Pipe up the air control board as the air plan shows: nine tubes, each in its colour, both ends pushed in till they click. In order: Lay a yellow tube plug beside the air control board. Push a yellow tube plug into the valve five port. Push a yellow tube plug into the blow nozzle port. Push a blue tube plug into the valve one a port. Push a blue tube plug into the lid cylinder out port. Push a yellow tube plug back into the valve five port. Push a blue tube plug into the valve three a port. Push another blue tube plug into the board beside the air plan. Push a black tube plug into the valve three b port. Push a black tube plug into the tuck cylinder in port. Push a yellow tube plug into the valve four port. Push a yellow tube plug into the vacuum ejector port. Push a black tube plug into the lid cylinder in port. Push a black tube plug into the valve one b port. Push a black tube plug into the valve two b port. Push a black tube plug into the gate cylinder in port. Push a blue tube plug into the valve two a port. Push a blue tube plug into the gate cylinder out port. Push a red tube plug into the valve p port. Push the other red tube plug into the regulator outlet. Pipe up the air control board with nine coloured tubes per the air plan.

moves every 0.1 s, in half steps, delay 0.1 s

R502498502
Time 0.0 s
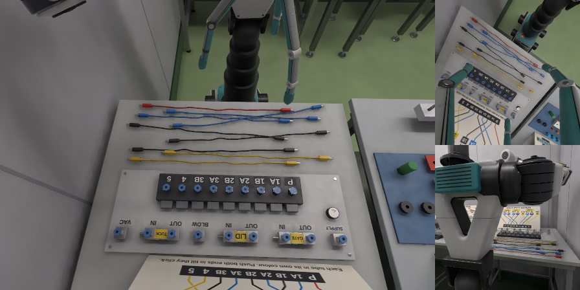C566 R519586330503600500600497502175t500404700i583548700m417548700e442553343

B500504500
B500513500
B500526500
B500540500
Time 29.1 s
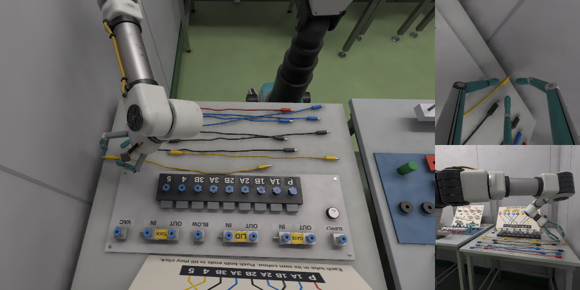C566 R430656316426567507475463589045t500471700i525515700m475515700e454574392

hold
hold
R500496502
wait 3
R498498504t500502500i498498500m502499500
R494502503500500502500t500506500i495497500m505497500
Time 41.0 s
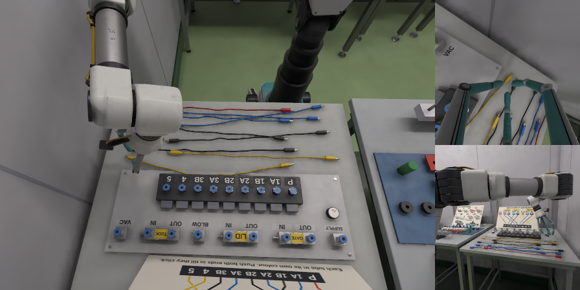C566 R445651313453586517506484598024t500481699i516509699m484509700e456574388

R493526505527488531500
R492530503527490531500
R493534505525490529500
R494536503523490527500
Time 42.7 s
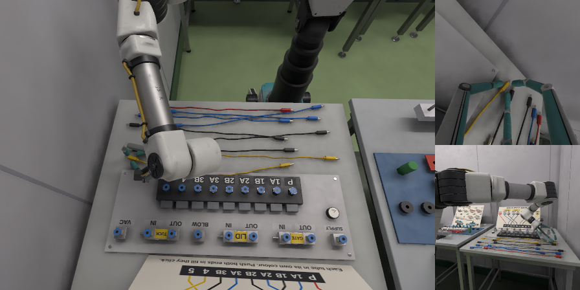C566 R440662315428563530503461592024t500481699i516509699m484509700e465579373

R502506502
R502504502
hold
Rt500502500i498499500m503499500
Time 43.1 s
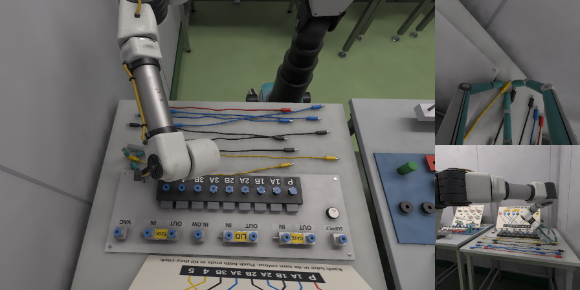C566 R440664315428563530504461592023t500482699i516509699m484509700e465579373

R502500502t500504500i496498500m504497500
R502502502m504497500
R502502502t500503501i496498501m504498500
Rt500501500i499499500m503498499
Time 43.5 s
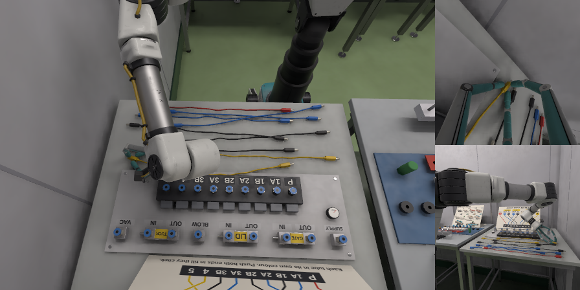C566 R440664315428563529504461592016t500486699i513507699m487508700e465580373

Rt500504499i494497498m507495497
Rt500506497i492495496m510492495
R502500504i493496497
Rt500507498i495497498m508491497
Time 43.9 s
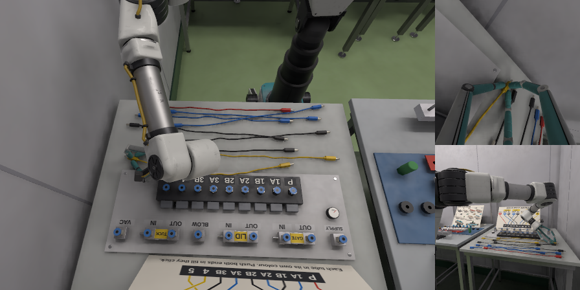C566 R440665315428563529504461592008t500488698i506503697m491508699e465580373

hold
Ri496498499m507491497
Rm507490497
hold
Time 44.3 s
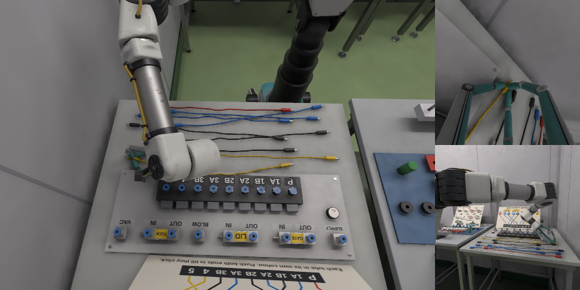C566 R440665315428563529504461592007t500488698i505503697m491508699e465580373

hold
R502496502
R502494504
R502490502m507489496
R504486502
R506482501t500505498i501500500m504491497
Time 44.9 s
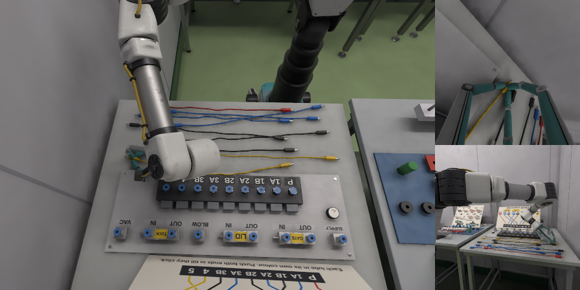C566 R440664315428563530503461592005t500488698i504502697m492506699e465580373

R508480501t500503499i501501500m503494498
R510480499t500501500i504502501m501498499
R510482499
hold
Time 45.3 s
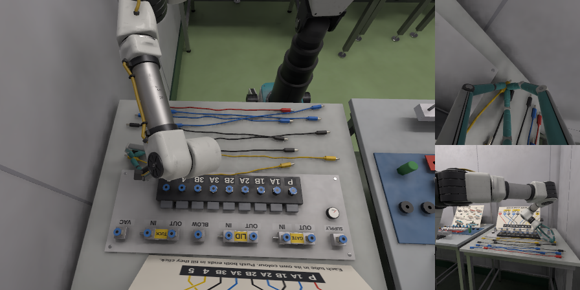C566 R441661315428563529503461592005t500489698i506503697m491504699e465578373

R506492501i500500501m503497499
hold
Ri499500500
Rt500503499
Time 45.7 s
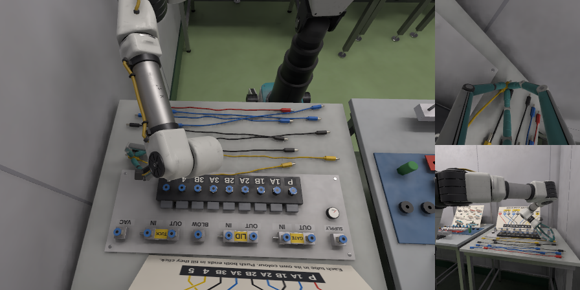C566 R441660315428563529503461592006t500489698i506503698m491504699e465578373

hold
R502500502
R502504502
R502508502
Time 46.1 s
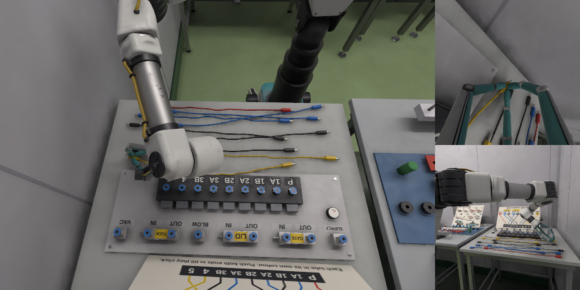C566 R441661315428563529503461592005t500489698i506503698m491504699e465578373

R502510502
R504510502
R504508502
Rt500501500m502499500
